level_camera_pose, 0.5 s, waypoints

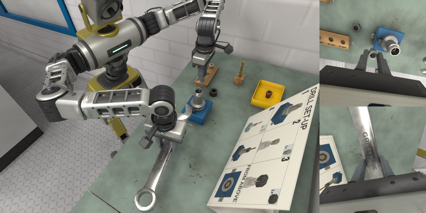R -27 563 338, 0 100 -1, -93 0 37, 37. L 127 544 651, 0 100 1, -52 1 -86, 25. Base. Camera 713, -7 74 67, 100 9 0
R493641334500600499407500537037 L532636413500600501448501414025 B500500500

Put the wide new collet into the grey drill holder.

R493640335500600499407500537027 L527632398500600500448500414015
